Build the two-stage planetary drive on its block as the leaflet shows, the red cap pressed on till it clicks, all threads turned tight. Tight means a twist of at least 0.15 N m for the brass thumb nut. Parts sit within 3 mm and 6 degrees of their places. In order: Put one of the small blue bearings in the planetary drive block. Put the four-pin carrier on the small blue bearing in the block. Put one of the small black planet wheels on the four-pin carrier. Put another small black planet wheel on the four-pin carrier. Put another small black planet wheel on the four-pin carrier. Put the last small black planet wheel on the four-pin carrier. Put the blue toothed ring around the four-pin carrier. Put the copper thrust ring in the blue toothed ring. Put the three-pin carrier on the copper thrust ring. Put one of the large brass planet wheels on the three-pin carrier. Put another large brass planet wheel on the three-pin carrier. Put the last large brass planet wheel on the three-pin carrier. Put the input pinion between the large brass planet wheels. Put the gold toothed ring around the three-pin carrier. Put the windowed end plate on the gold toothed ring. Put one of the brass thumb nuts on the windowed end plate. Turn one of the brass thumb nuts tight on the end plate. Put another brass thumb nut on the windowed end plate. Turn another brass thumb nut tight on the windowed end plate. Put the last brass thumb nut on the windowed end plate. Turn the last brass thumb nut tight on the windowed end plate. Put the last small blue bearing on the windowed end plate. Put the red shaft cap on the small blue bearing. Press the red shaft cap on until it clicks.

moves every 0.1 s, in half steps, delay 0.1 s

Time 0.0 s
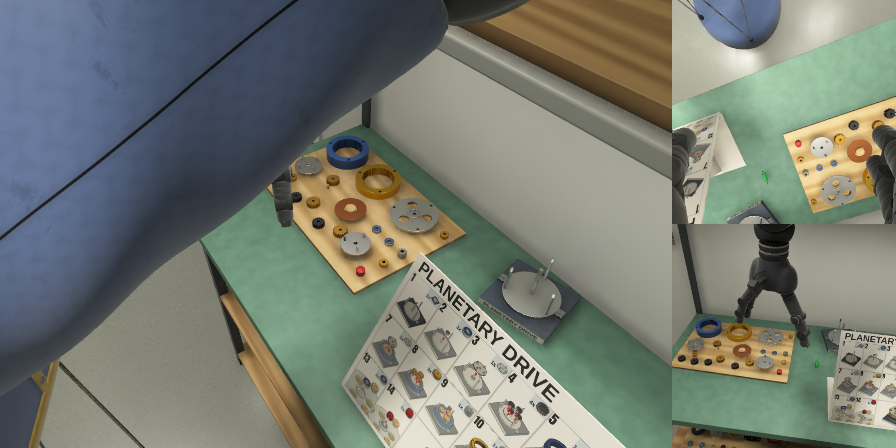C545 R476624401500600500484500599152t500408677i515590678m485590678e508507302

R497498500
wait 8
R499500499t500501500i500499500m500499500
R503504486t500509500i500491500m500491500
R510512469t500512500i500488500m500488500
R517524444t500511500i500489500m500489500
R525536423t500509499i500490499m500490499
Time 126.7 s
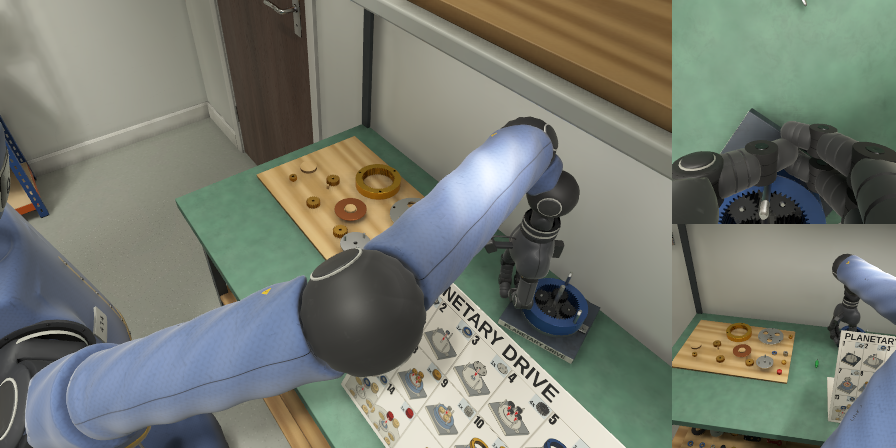C545 R583699397500600500512500599000t500500668i515506674m485509675e504600319

Rt500507497i500487495m500482493
Rt500502499i500491497m500487495
Rt500498501i500495499m500491497
Rt500494503i500499500m500495499
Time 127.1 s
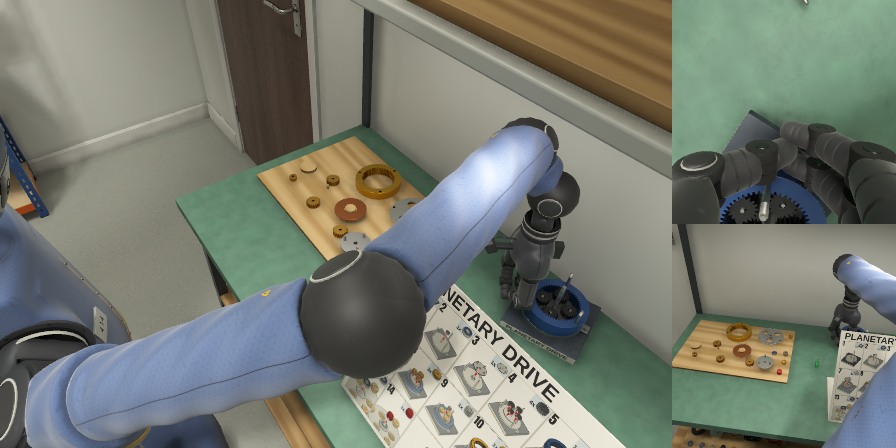C545 R583699397500600500513500599000t500499669i515506675m485508676e504600319

Rt500489505i500504502m500499501
Rt500487505i500506502m500502501
Ri500506502
Rt500506498i500495498m500492497
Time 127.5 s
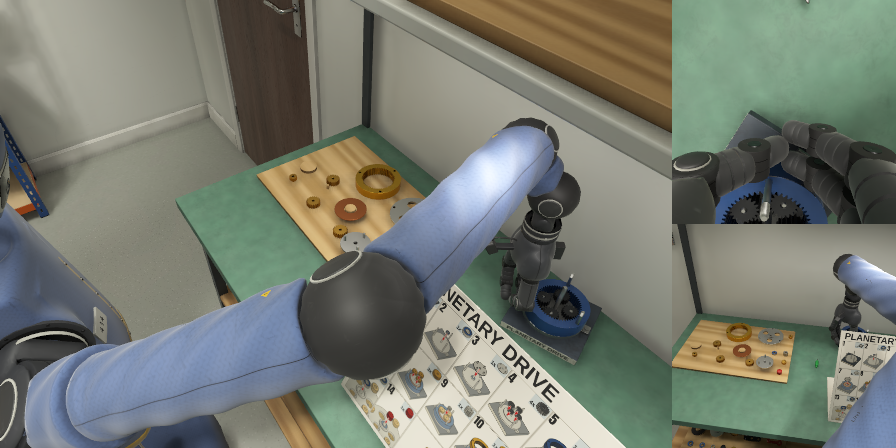C545 R583699396500600500513500599000t500488674i515510677m485509677e503600319

Rt500522489i500483492m500482491
Rt500530483i500476488m500475487
Rt500521487i500482490m500478488
Rt500513493i500487494m500483492
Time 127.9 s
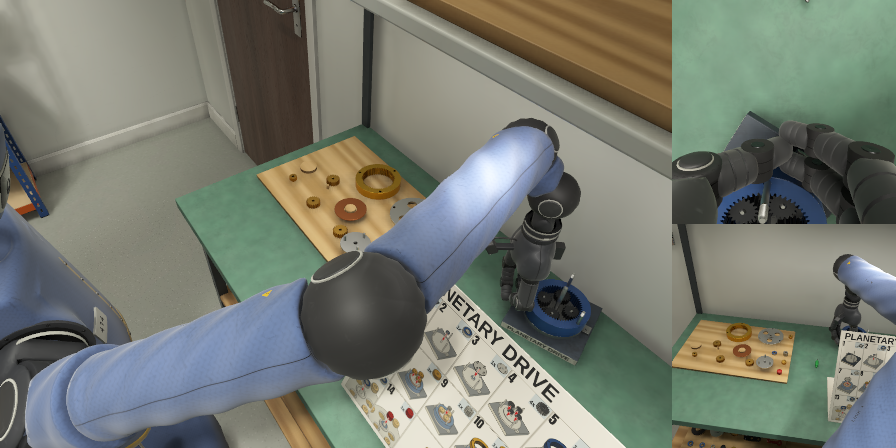C545 R583699397500600500513500599000t500497670i515504674m485505675e504600320

R499494498t500508495i500491496m500488494
R496490499t500485505i500514504m500511503
R494484500t500451509i500545507m500547506
R493478502t500433507i500567505m500559505
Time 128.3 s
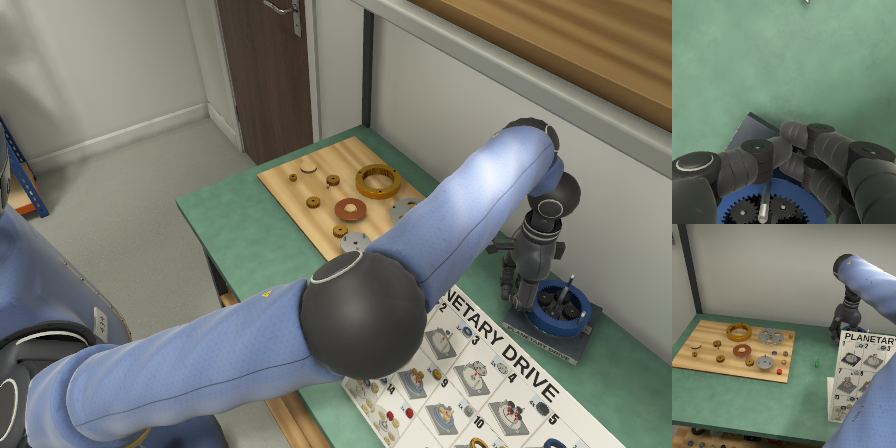C545 R583698396500600500513500599010t500483675i515516678m485516678e503600319

R491472503t500440501i500556501m500558500
R493462502t500466497i500534496
R496452501t500487497e488482517
R498450501t500497499e487480521
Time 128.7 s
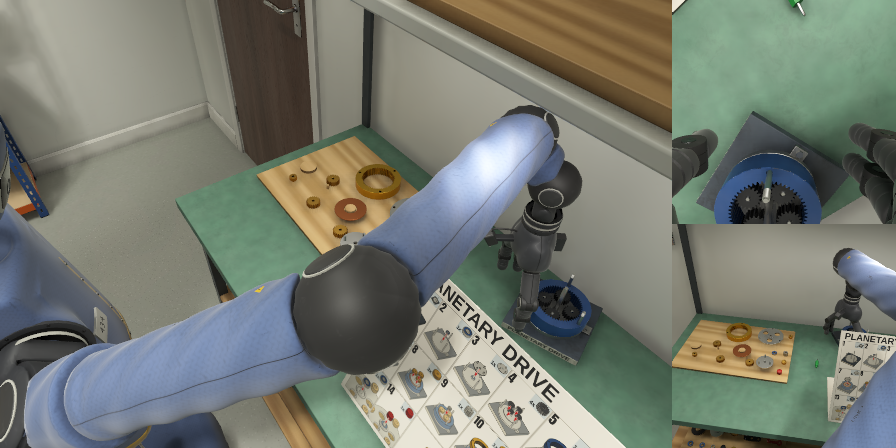C545 R582691396500600500514500599124t500425676i515572679m485571679e501596320

R498448501i500501499m500501499e489482522
R498450499500502500500e491484522
R501452498500508500500
R507464498500524500500t500501501
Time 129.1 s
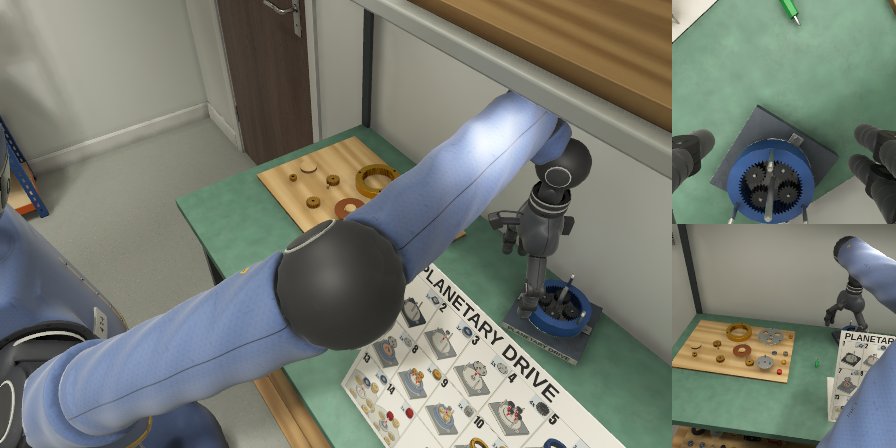C545 R582681396500600500516500599125t500425676i515573678m485572678e498592323

R511476497500536500500e500496529
R516490496498544499500e500496529
R516492496498548499500e506506521
R516496495500550500500e517518513
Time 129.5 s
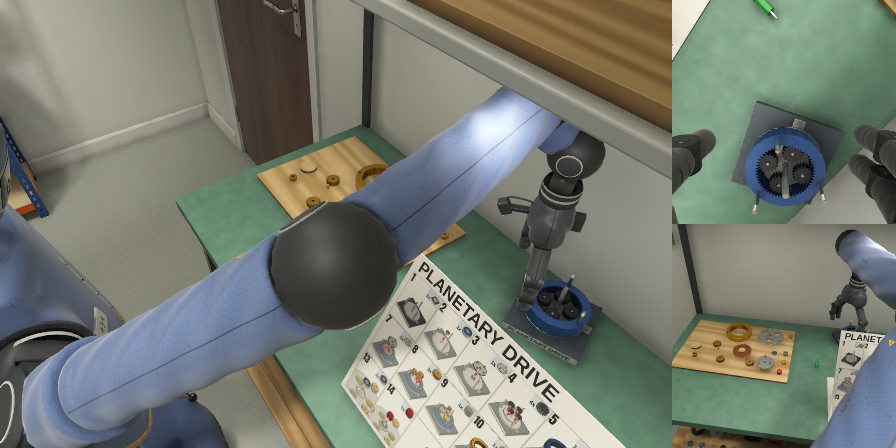C545 R586679396500600500545500589124t500426677i515573678m485572678e497591327

R517498493500548500500e515518513
R516498495500548500500e504506520
R516496496501548498500e504506520
R516494496499548498500e512516516
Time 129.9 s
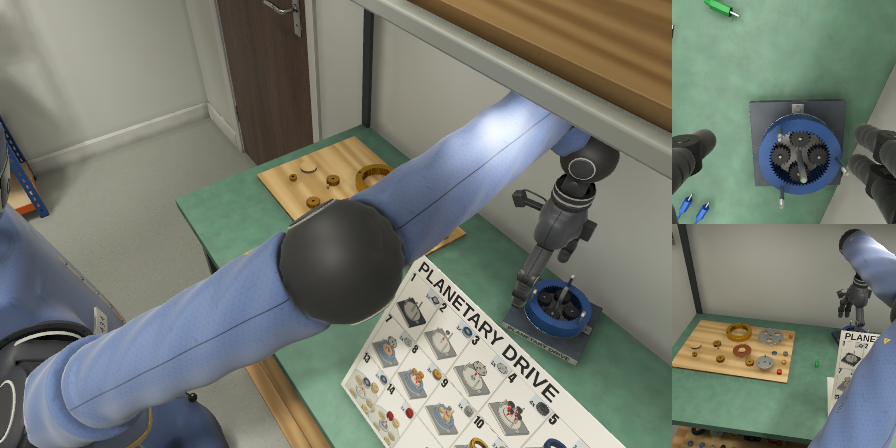C545 R590679394500600500573500568124t500426677i515573678m485572678e498592330

R514496494500548500500e519522514
R516498495500548500500e514516517
R516498495500550500500e506510521
R516496496501548498500e508510521
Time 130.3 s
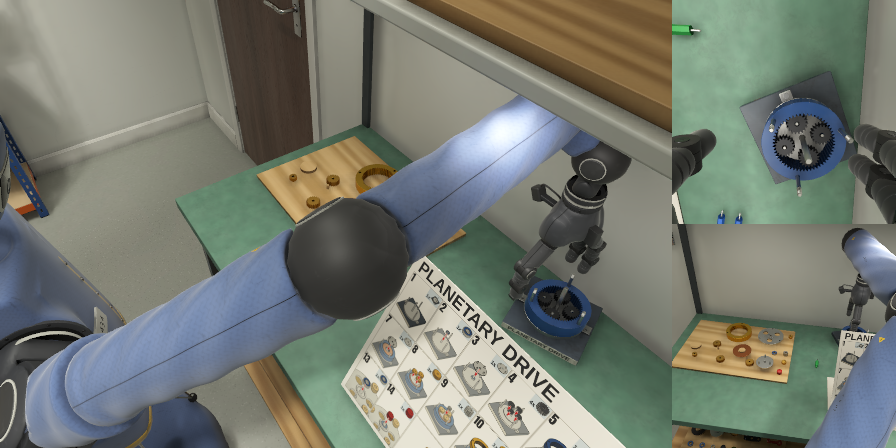C545 R594679393499600500593500537124t500426677i515573678m485572678e500594333

R516496495501548498500
R517496493498548499500
R516498495500548500500e513518525
R515498498501548498500e508510521
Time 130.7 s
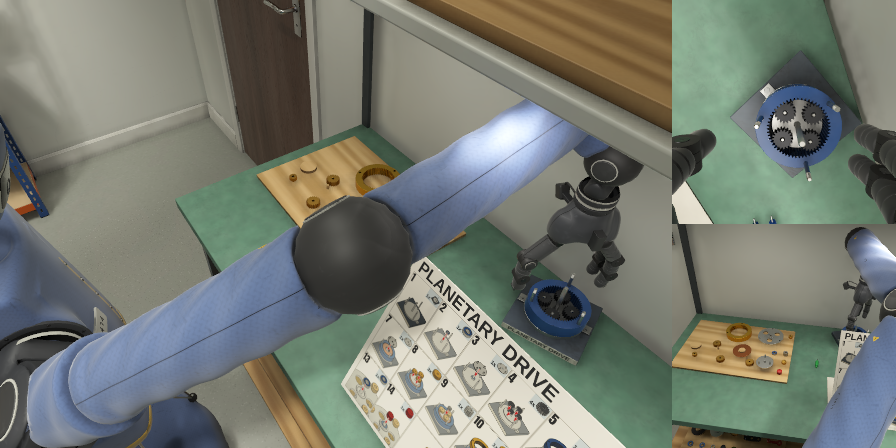C545 R598679392499600500600501503124t500426677i515573678m485572678e502596336

R512496495501546498500e510512514
R510496495501538498500e512516510
R507498496501528498500e510514507
R502498499501514498500
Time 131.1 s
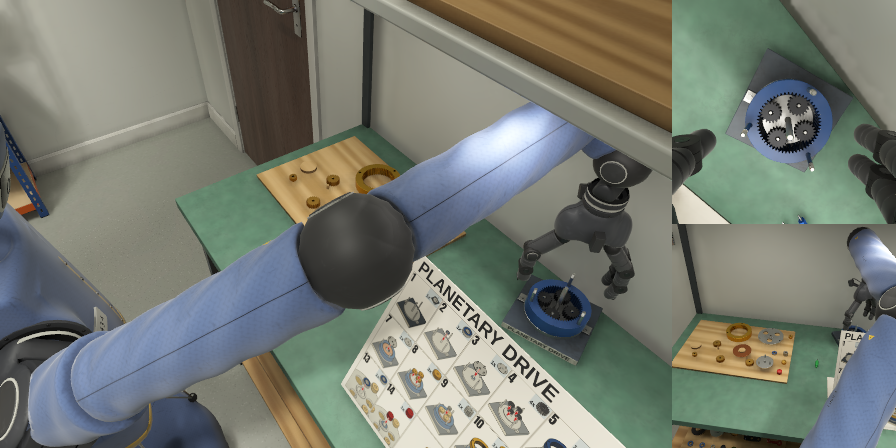C545 R601679391500600501597500475124t500426677i515573678m485572678e502597337

hold
R496496501500500500500
hold
hold
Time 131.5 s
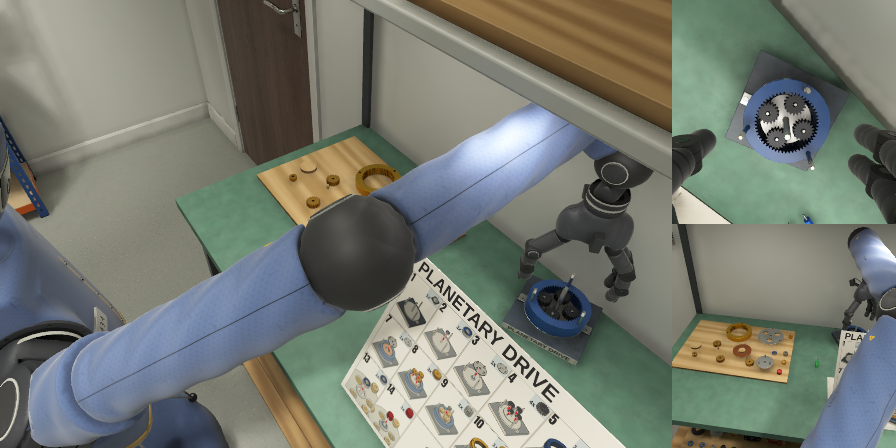C545 R601679391500600501596500473124t500426677i515573678m485572678e502597337

hold
R500508500
R502522501498500501500
R502536501
R501540502500500500500
